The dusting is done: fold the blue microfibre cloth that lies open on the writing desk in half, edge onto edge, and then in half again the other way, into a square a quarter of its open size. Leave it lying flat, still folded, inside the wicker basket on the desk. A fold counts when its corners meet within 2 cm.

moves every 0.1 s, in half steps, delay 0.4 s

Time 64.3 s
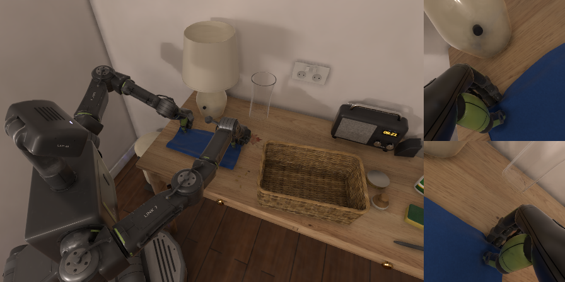C548 R521711439501600501553499585013t515529624i521556626m504557625r488555622l472558610e476662349 L465711464501600500454501411014t515471624i521442626m504443626r487442622l472442609e384648474

Rm500494500 Lt500494499m500502499r500505500
Rt502514497i499494497m500497498 Lt502477493i498512495m500505496
Rt503529490i498486494m500494496 Lt504463485i497518492m501509495
Rt506542480i497479489m501490493 Lt505459480i497522489m501511494
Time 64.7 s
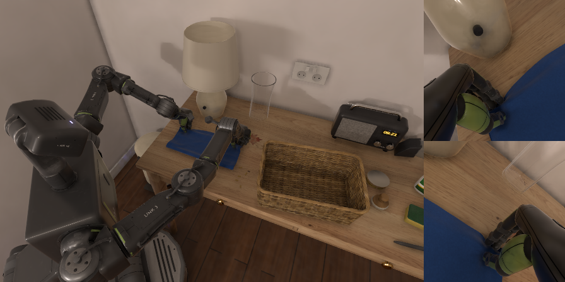C548 R521711439501600501552499585008t514528624i521550625m504551626r487548622l472551610e476662350 L465711465501600500454501411009t515472625i521449626m504449626r487449622l472449610e384648474

Lt505460480i498522488m501511494
Rt507540480i499478488m502489494 Lt505459479i497522488m500512494
Lt505459479m501513494
Rt506540480i497477488m502489495
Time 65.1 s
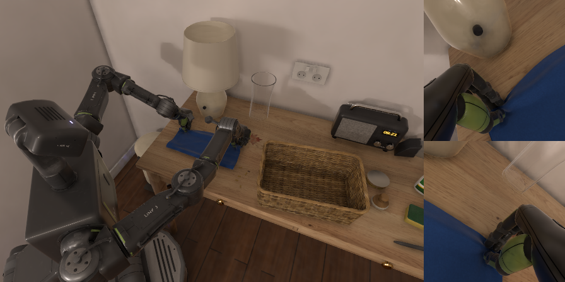C548 R521711439500600501552499585001t514532624i519548625m504549625r488547622l473549610e476662349 L465711465501600500454501411002t515468624i521452625m505450625r487453622l472451610e384648474

Rt506540479m503489495 Lt505459479
Rt506541479 Li497524487m502513493
R498500496 L497502497t505458478
R499490492 L495492493
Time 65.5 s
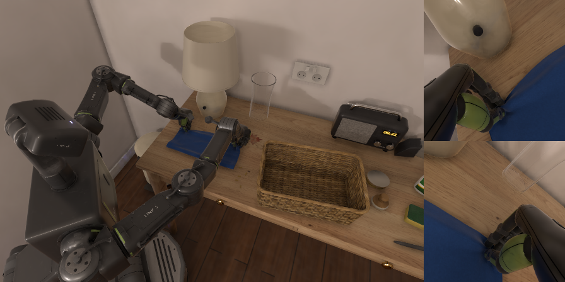C548 R521711439501600501552499585000t515534624i521548625m502547624r488547621l473549610e476662349 L465711465501600501454501411000t515467624i521451625m504452625r487453622l472451610e384648474

R496474486t506542478 L493476488
R494456481 L490456483
R490442472498500501500 L488442473498500501500
R487438466 L485440467
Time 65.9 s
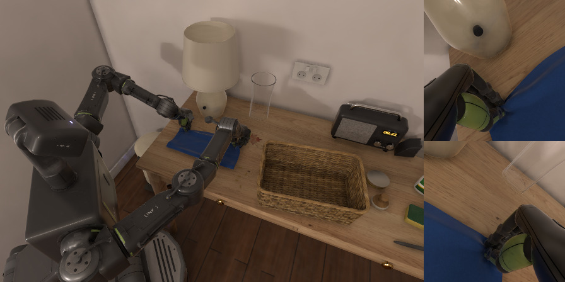C548 R521711439500600501552499585000t515534624i521548625m503547625r488547621l473549610e478661348 L465711464501600500454501411000t516466624i521451625m504452626r487453622l472451610e384648474

R486440463497498503500 L483442462496500502500
R484444459495496504500 L481444458495498504500e502474495
R480452454493494503500 L479452452493496505500e508470492
R477460449493494503500 L477460447493496505500
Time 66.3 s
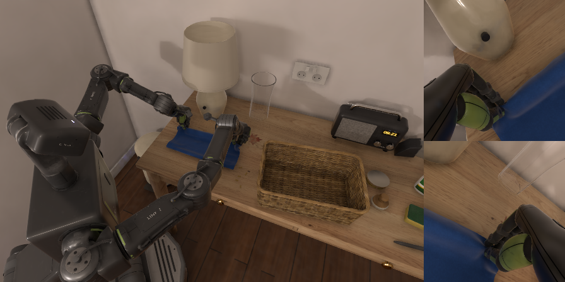C548 R519702435500600500552500585000t515535624i521548625m503547625r488547621l473549610e484655340 L463702460500600499454500411000t516465624i521451625m504452626r487453622l472451610e382645474

R477472442492494506500 L474474441491496504500
R475484439490494507500 L473486438489496505500
R474492441490494507500 L474494441490496507500
R477496447492496506500 L477496449492496506500
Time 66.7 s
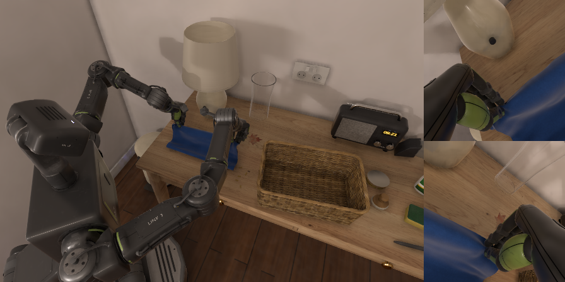C548 R515691426498600496550504587000t515535624i521548625m503546625r488547621l473549610e489648331 L458691451498600496456495410000t516465624i521451625m504452626r487453622l472451610e384639473

R483496457493496503500 L483496462493498503500
R489496470495498502500 L488498473495498502500
R493498484 L493498484
hold
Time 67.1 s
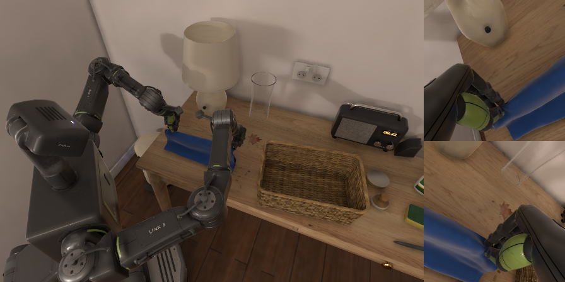C548 R510688412494599489546513588000t515535624i521549625m503546625r488547621l473549610e493646321 L452689437495599488459487410000t516465624i521451625m504453626r487453622l472451610e387636471

hold
hold
hold
hold
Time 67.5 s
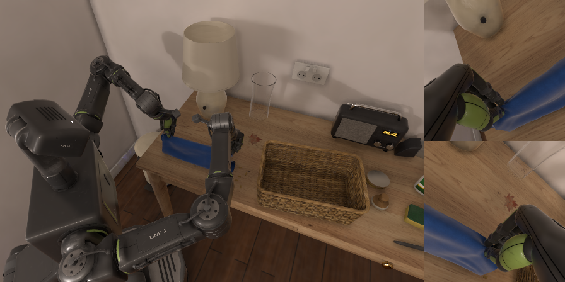C548 R508688409493599487545515588000t515535624i521549625m503546625r488547621l473549610e494645318 L451689433494599486460485409000t516465624i521451625m504453626r487453622l472451610e388635471

hold
R495486489498498501500 L495486489498500501500
R488474479495498502500 L490474478496498502500
R483466466493500503500 L485466465495496502500
R479466457493500505500 L479466457493494503500e506470489
R482474460495500504500 L482476460493496503500
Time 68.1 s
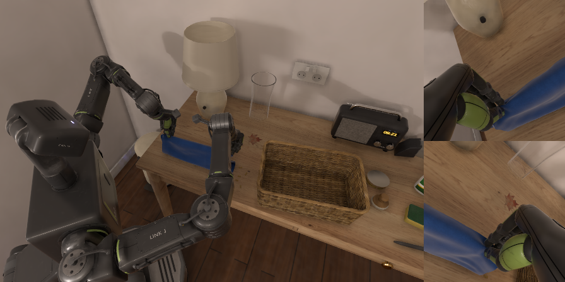C548 R508688408493599486544516588000t515535624i521549625m503546625r488547621l473549610e494645318 L451688433494599485460484410000t516465624i521451625m504453626r487453622l472451610e388635471

R487486471496500502500 L487486471
R498502496502500499500 L498502495502500499500
R506516519507500497500 L508516518507500497500
R516528537514500492500 L517528538514500496500
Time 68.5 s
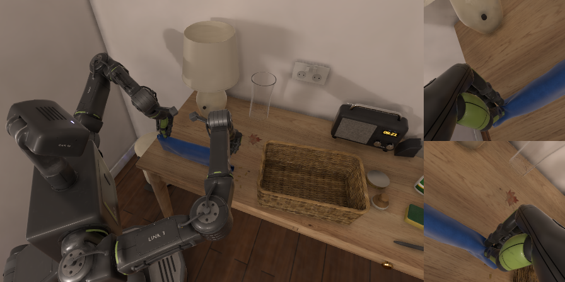C548 R504682401490598482544521588000t515535624i521549625m503546625r488547621l473549610e495641313 L447682426493598481464480409000t516465624i521451625m504453626r487453622l472451610e390629469

R521534548519500489500 L521536548519500494500
R522540549522500490500 L522538549522500490500
R522540549522500490500 L522538549524500490500
R523538551523500488500 L521538552524500490500
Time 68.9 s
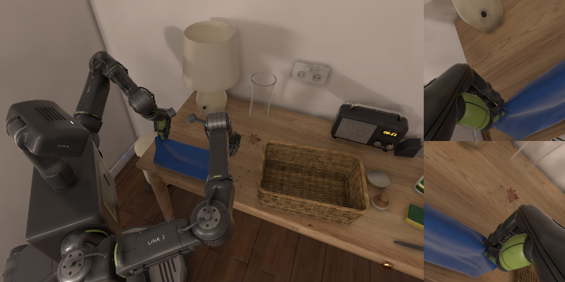C548 R505684402492598485544517588000t515535624i521549625m503546625r488547621l473549610e495643313 L448684427494598484464482409000t516465624i521451625m504453626r487453622l472451610e391631469

R521536552523500488500 L521538552524500490500
R519540548525500487500 L521540548526500491500e511516504
R519540542527500486500m502489493 L519542542528500490500e520512500
R515538528527502486500 L513538529527500488500
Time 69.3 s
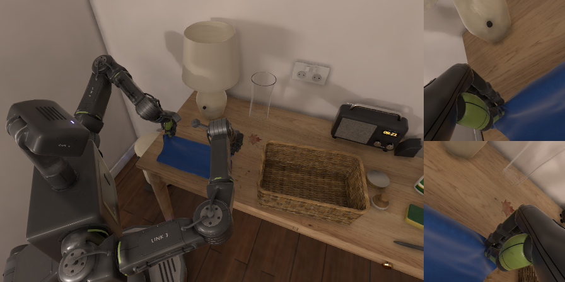C548 R510692414499600500545501589000t515536624i521549625m503546625r488547621l473549610e495650317 L453693439500600499463499407000t516465624i521451625m504453626r487453622l472451610e391636471

R509532516524502490500 L507532516526500489500
R502524505518500492500 L503522507520500491500
R500514500513500494500 L501514502513500494500
R499506498507500497500
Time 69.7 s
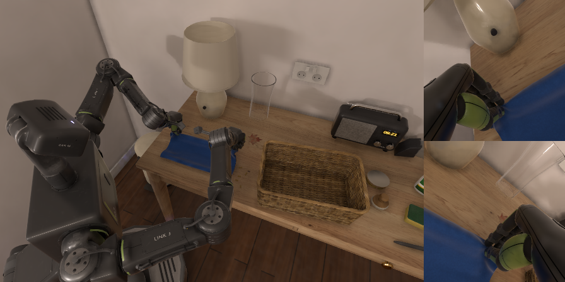C548 R515701425509598517544481588000t515536624i522549625m504547625r488547621l473549610e495659319 L458702450507598518463519409000t516465624i521450625m504452626r487453622l472451610e395640471

hold
hold
hold
hold
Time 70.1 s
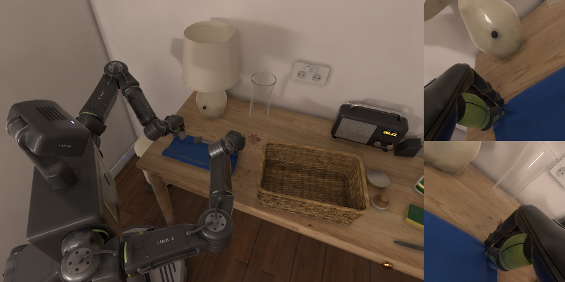C548 R515706427514595529543468585000t516536624i522550625m504547625r488547621l473549610e496664316 L459706452512595529465532412000t516464624i521450625m504452626r487453622l472451610e399642471

hold
L499498498
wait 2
Rt504535482i497479490m501492495r500503501l499502500 L497498499t504465482i497521490m501509494r500497500l500498500
Rt502515493i499499499m500507499r500508500l496512501 Lt502484493i499503497m500493499r499489501l498490501
Rt500490500i500519501m500521501r498528502l498525501 Lt500509500i500482501m500480500r499478502l499478501
Rt500480501i499524501m500524501r499529501l501526499 Lt499518500i499476500m500478500r500478500l501475500
Rt500475502i499524499m501518500r501520499 Lt499523501i499478499m501482499r501486499l502482499
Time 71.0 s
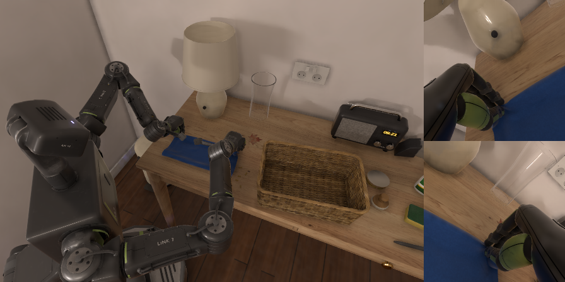C548 R516706427514595529543468584000t515536624i522550625m504547625r488547622l473549610e496664316 L459707452512595529465532412000t516464624i521450626m504452626r487452622l472450610e399642471

Rt499486501i500514498m500512499 Lt499514501i500486499m501487499r501491498l501490499
Ri500505499r501501499 Lt500505501i500495500m501493500r500494499l501496499
Rt500501500l500501500
Rt500501500i500499500m500501500 Lt500499500
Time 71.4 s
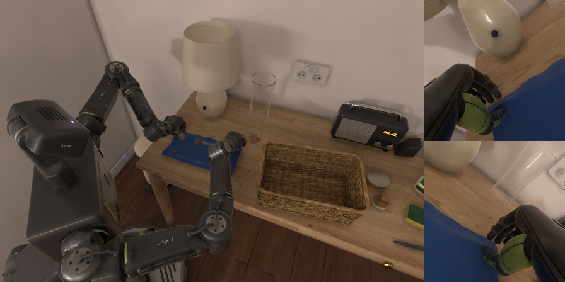C548 R516706427514595529543468584035t515521624i521572627m504570626r487576623l472576609e496664316 L459707452512595529465532412034t515479624i521428626m503430625r487429622l472425610e399642471

hold
L500498500
R499498503 L501498502
R499496503 L501496502
R501496502
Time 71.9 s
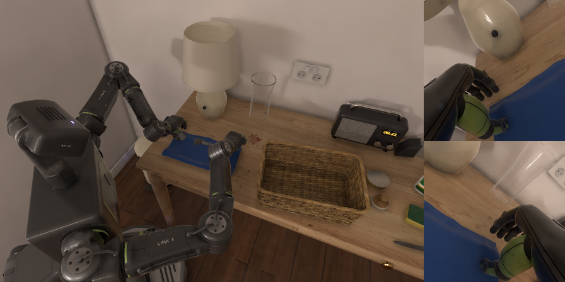C548 R516706427514595529543468584044t515517624i521576625m504577625r488577622l472579609e496664316 L459707452512595529465532412045t515483624i521423626m504423625r487424621l473421609e399642471

R502494499 L500494500
R500490500 L500490500
R500484500496500502500 L500484500498500501500
R500476500491500504500 L500476500491500504500
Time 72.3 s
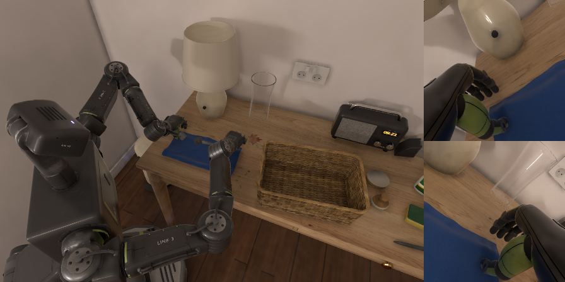C548 R516706428514595529543468584044t515517624i521576625m504577625r488577622l472579609e496664317 L459706453512595529465532412045t515483624i521423626m504423625r487424621l473421609e398642471

R498476501489502505500t500505500i500495500m500495500r500495500l500494500 L500476500487504506500t500495500i500506500m500505500r500505500l500505500
R498482501491506504500e493474518 L502482499492512506500
R498488501495510504500t500505500i500495500m500495500r500495500e494480516 L503488501497522503500t500495500m500505500r500505500l500505500
R499488503497514503500t500504500i500498500m500499500 L504488500497530503500t500496500i500503500m500501500
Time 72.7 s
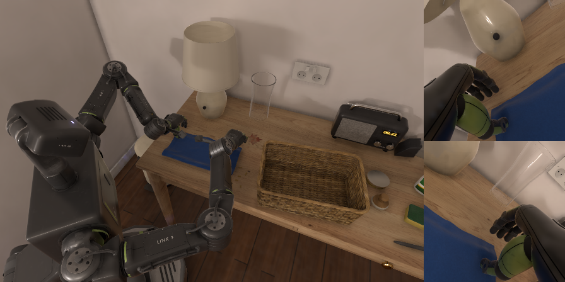C548 R516703428512596525544472586044t515517624i521576625m504576625r488577622l472579609e495661318 L459703453511596525464527411045t515483624i521424626m504423625r487424621l473421609e396641471

R499488503495516504500t501512498i500494499m500497500 L504488500498536505500t501489498i500506499m500503499
R498488505495516504500t500504499i500498500m500499500 L505488502498536505500t500498500i500502500m500501500e441534511
R498490505497516503500t500498500i500501500 L503490503497536503500t500502500i500498500e440536507
R497492503497516503500 L503492503497534503500e444526503
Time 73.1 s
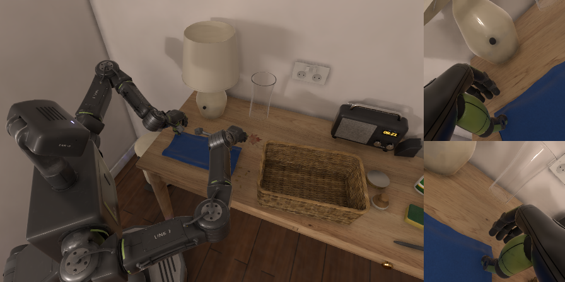C548 R516701429511597521550477583033t515523624i521571625m504571625r488571622l472573609e494657322 L460701453510597521450523416034t515477624i521430626m504429625r487429621l473427609e387642473

R499494503495516504500 L504494500497534503500i500498500
R499494503495518504500 L504494500496536506500
R498496505495516504500 L505494502496536506500
R498496505495516504500 L505494502497536503500
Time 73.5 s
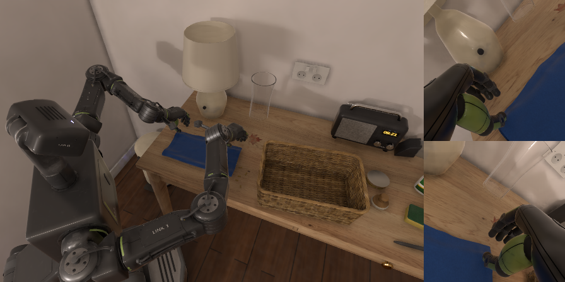C548 R516699430510598516560481577030t515525624i521570625m504570625r488571622l472573609e492655326 L461699454511598516429519432031t515476624i521430625m504430625r487429621l473427609e375648474

R497498503495516504500 L505496502497534503500
R499498503495516504500 L505498502497534503500
R501500502495516504500 L505500502498536505500
R500502504495516504500 L505502502496536506500
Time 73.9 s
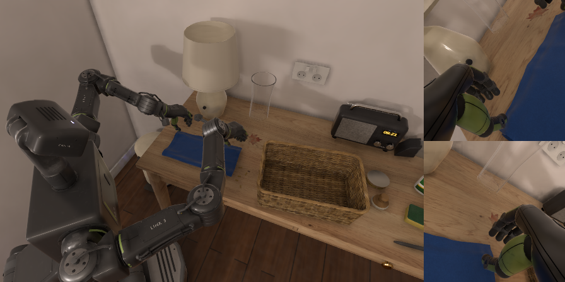C548 R516699431508599512570486570032t515524624i521570625m504570625r488571622l472573609e489653332 L462699455510599511413514453032t515477624i521430625m504429625r487429621l473427609e367652474

R498504505495516504500 L505504502495534504500
R497506503495516504500 L503504503497534503500
R499506503497516503500 L503506503498536505500
R499506503497516503500 L505508502498536505500
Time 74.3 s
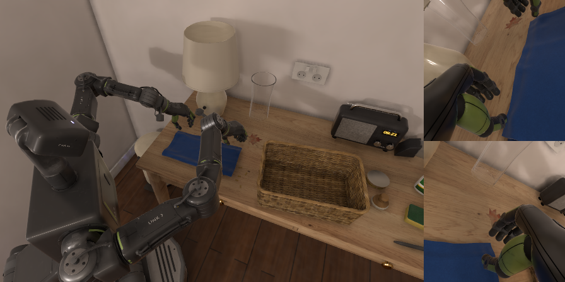C548 R516699432506600507579491561032t515524624i521570625m504570625r488571622l472573609e486653337 L464699456508600506403509477032t515477624i521430625m504429625r487429621l473427609e363655473

R499508503495516504500 L506508499497534503500
R497508503495516504500 L504508500497532503500
R499508503497512503500 L503506501499526503500
R498504501498508501500 L503504501499518503500
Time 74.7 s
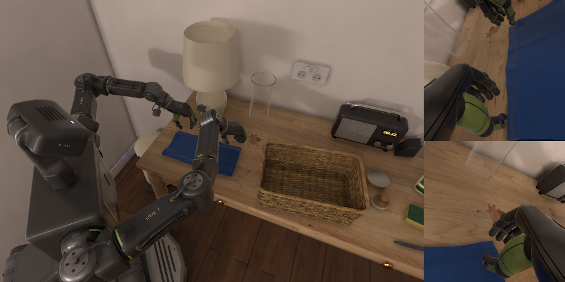C548 R515701433503600504586495551032t515524624i521570625m504570625r488571622l472573609e482653342 L465701456505600502400505503032t515477624i521430625m504429625r487429621l473427609e364655473

R499502498498506501500 L502502499500512500500
hold
L498498496500500500500
hold
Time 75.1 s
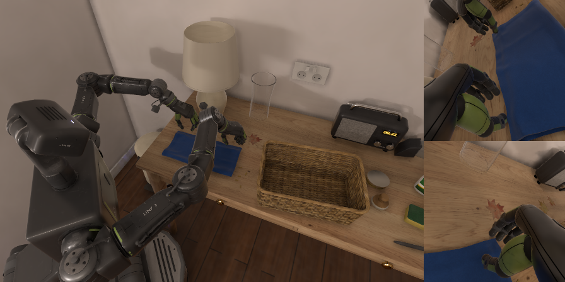C548 R515703435501600501590499543032t515524624i521570625m504570625r488571622l472573609e478654347 L466703457502600499403502522032t515477624i521430625m504429625r487429621l473427609e366654474

hold
R500508500 L498510495500508500500
R501520502 L495522493500514500500
R499526503 L496528495501510502500
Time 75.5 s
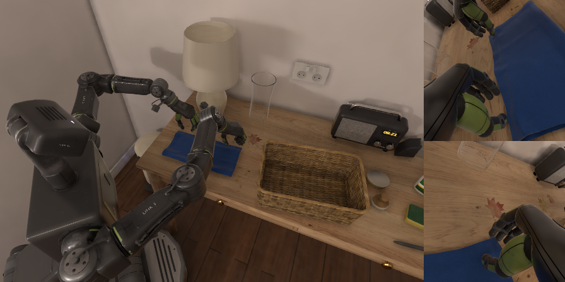C548 R515703435500600500591500542032t515524624i521570625m504570625r488571622l472573609e478654348 L466704457502600499403502524032t515477624i521430625m504429625r487429621l473427609e366654474

R499526498 L498526496
R498522496 L498522496
R498516496 L498516496
R499512498 L499512498
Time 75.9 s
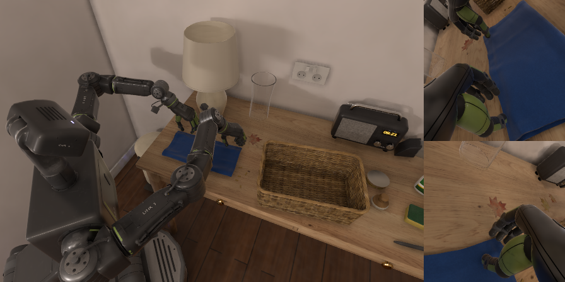C548 R516707435500600500591500542032t515524624i521570625m504570625r488571622l472573609e477657349 L465708456501600499405502530032t515477624i521430625m504429625r487429621l473427609e367655474

R499508498 L499508498
hold
Lm499500500
Rt500499501 Lt500500501
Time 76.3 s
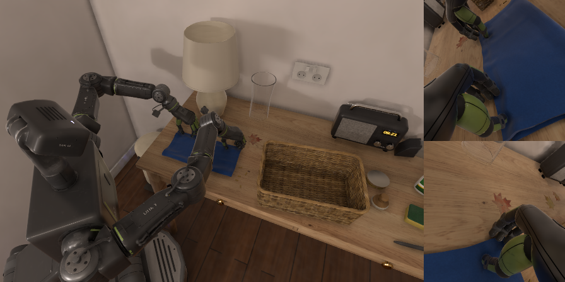C548 R516711435501600500591499542032t515524624i521570625m504570625r488571622l472573609e477659349 L465712456502600499405502531032t515477624i521430625m504430625r487429621l473427609e367655474

hold
Rt500503500i500496500m500495500r500495500l500495500 Lt500496501i500505500m500505500r500505500l500505500
R497506499t500504500 L501506497t500495500
R497506497t500505500i500496500m500495500r500495500l500495500 L505506496t500494500i500505500m500505500r500505500l500505500
R497506497i500496500m500495500r500495500l500495500 L505508498t500493499i500506500m500505500r500505500l500505500
R498506496t501504500i500496500m500495500r500495500l501495500 L505506498t500493500i500506500m500505500r500505500l500505500
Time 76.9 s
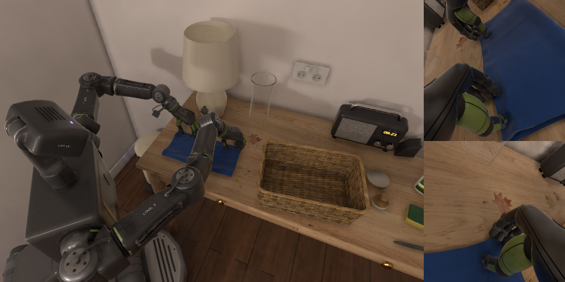C548 R515711435500600500591500542030t515524624i521570625m504569625r488570622l472572609e477659349 L465712456501600499405502531031t515477625i521431625m504431625r487430621l473428609e368655474

R498506495t501505500i500496500m500495500r500495500l501495500 L507506497t500498500i500506500m500505500r500505500l500505500
R498506495i500495500m500495500r500494500l500495500e505510496 L507506497i500506500m500505500r500505500l500505500
R498506496t500504500i500495500m500495500r500494500l500495500e504514498 L505506498i500506500m500505500r500505500l500505500
R498506496t500505500i500495500m500495500r500494500l500495500e503512501 L505506498i500507499m500505500r500505500l500505500
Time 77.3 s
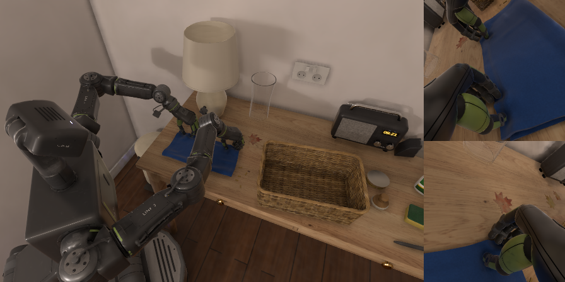C548 R514711435500600500591500542020t514528624i521564625m504562625r488563622l472565609e477659349 L466712455501600499405501531020t514472625i521437626m504437625r487437622l473435609e369655474

R498506496t500505500i500495500m500495500r500494500l500495500e503508497 L507508497i500507499m500505500r500505500l500505500
R498506495t500505500i500495500m500495500r500494500l500495500e501504497 L507506497i500507499m500505500r500505500l500505500
R498506496t500506500i500495500m500495500r500494499l500495500e500502500 Lm500506500r500505500l500505500
R498506496t500506500i500494500m500495500r500494499l500495500e500504500 L504508498i500505499m500506500r500505500l500505500
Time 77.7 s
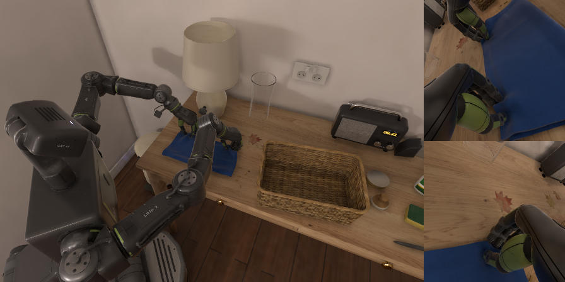C548 R514711435500600500591500542010t515532625i521558625m504556625r488556622l472559609e478660348 L467712455501600499405501531016t514474625i521444626m504444625r487443622l472441609e370654475

Rt500502499i500494499m500494499l500495500 Lt501493499i500502500m500501500r500505500l500505500
Ri500493498 L501506497t502477494i499509497m501504498
Rt502519494i499490496m501494497 Lt504461486i498517492m501507495
Rt504534486i498484493m501492495 Lt506454478i497523488m501511493
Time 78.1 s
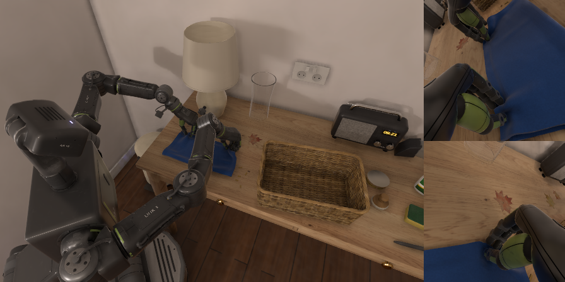C548 R513711434500600500591499542002t515536625i521553626m504552626r488549622l472552609e479660347 L469712455501600499405501531011t514475625i521450625m504450626r487450622l472447609e372654475

Rt506545476i497478488m501489493 Lm501511494
Lm500512494
Rt505534479i496482490 Lt506459479i497523488
Lt506458478i496524487m500513493
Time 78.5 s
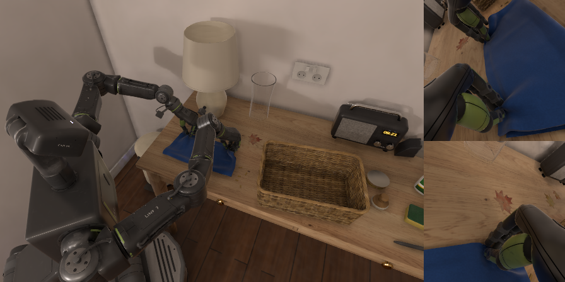C548 R513711434500600500591499542000t515537625i522551626m504550626r488547621l472549609e479660347 L469712455501600499405501531001t514467624i521451625m505451625r487453622l472451609e372654475

hold
Rt505533480i497478489m499486493 Lt506459479m499513493
Rt504524487i498485493m499492495r499504501l499504501 Lt505466485i497516492m500506496r500495501l499496501
R502502499t500500498i500505500m498508499r499515501l498515501 L497504499t502489496i499497500m500490500r500489501l498485501
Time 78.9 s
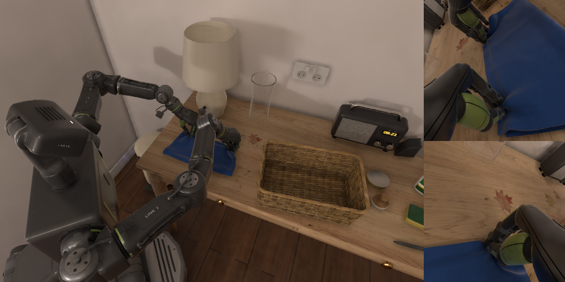C548 R513711434501600500591499542000t515546622i522550625m506551626r488547621l472549609e479660347 L469712455501600499405502531000t515466624i522451625m505451625r487453622l472451609e372654475

R503502501t499479501i501518500m498519499r498527502l499522501 L496504500t500510500i499481500m500475502r499478501l499478500
R506502499t500473503i500521500r501519500l501522499 L493502499t500516501i499477501m500480501r500480499l501482500
R507500501t501473503i500521499m500519500r502508499l503509499 L492502501t501518501i498479499m500484499r501486499l501489499
R505500502t501481501i499510499m499514500r502505498l502506499 L490502502t501516500i499482498m500494498r501493499l502493499
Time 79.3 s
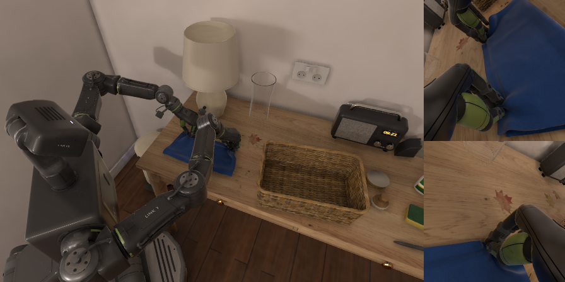C548 R513711434501600500591499542000t515546622i521553626m505553626r487552622l471554610e479660347 L469712455501600499405502531001t515465624i523449626m504449625r487448622l471446610e371654475

R503500501t501486500i500502500m499512500r500504499 L489504500500500500500t500512500i499488498
R503500501t501490499i500498500m500502500 L489502500t500510500r500498500
R504500500m500496500 L489502500t500505501i500493500m500499500r500501500l500501500
R505500502t500497500i500499500m500494501 L489502500t500491500i500504501m500501500
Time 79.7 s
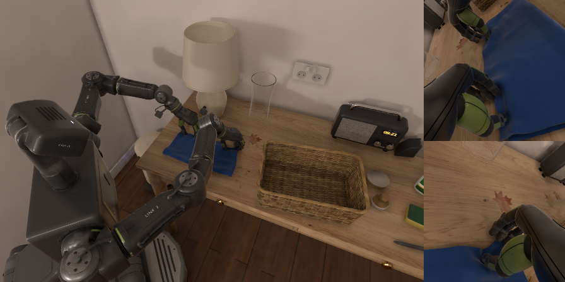C548 R515712435500600500591499542042t515519624i521576625m504577625r488572622l473574609e478661348 L467712455502600499405502531039t515479623i520424624m504426625r487427622l472426609e370654475

R505500502t500500501 L489502500t501478497i500512500m500504499
R503498501t500503501 L489504500t503468491i500519498m500508498
R502498499t501506501 Lt503471490i500517498m500508498r500501500l500502500
Rt501507501 Lt501487496i500509499m500506499r500504500l500504500
